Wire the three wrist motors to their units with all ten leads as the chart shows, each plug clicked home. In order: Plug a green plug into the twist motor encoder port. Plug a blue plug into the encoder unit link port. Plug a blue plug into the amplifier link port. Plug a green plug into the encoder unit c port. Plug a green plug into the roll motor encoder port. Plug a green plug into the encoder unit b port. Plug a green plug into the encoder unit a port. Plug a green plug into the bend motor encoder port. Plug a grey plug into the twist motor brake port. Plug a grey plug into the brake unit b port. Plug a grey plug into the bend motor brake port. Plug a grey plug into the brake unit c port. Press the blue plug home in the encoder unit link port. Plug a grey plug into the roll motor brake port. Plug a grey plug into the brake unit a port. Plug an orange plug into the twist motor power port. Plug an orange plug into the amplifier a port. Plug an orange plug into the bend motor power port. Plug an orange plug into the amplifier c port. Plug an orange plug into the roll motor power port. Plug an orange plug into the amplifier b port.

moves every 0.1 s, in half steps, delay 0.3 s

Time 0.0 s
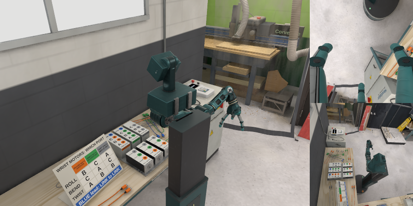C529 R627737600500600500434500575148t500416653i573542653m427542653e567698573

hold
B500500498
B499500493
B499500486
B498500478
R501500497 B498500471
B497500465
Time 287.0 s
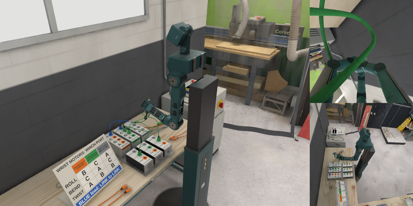C529 R472747696474522594437422500015t500482653i491495638m483510653e530737607

R504496509
R505496511
R505496511
R505496511
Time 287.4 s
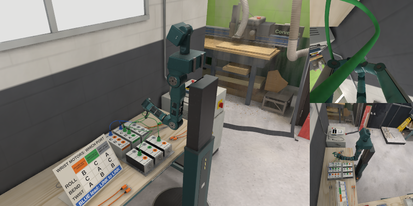C529 R473746698474522594437422500015t500482653i491495638m483510653e529737608

R505496511
R503496512
R502498510
R502498510
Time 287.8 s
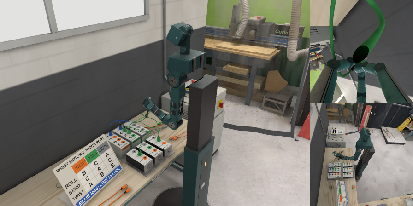C529 R474745701474522594437422500015t500482653i491495638m483510653e528737608

R504496509
R505496511
R503496512
R502496510
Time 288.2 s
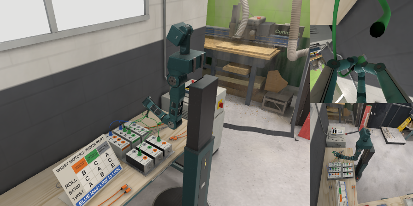C529 R474744703474522594437422500015t500482653i491495638m483510653e528737609

R504496509
R505496511
R505496511
R504496509
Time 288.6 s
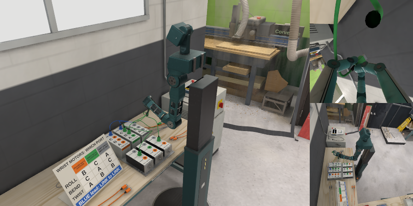C529 R475744705474522594437422500015t500482653i491495638m483510653e527737610

R504496509
R505496511
R505496511
R505496511
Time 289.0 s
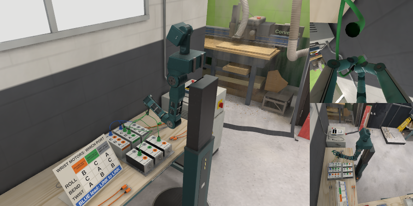C529 R476743707474522594437422500015t500482653i491495638m483510653e526737611

R505496511
R505496511
R505496511
R503496512
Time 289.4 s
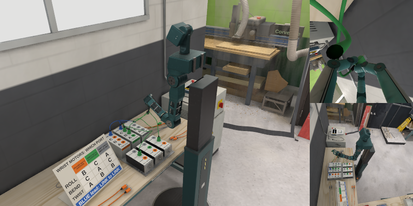C529 R477742710474522594437422500015t500482653i491495638m483510653e525736612

R503496512
R505496511
R504496509
hold
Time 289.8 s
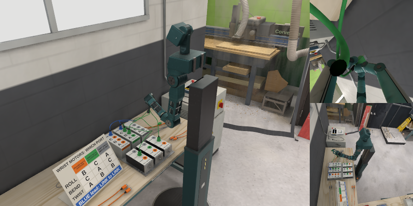C529 R477741712474522594437422500015t500482653i491495638m483510653e525736613

hold
hold
hold
hold
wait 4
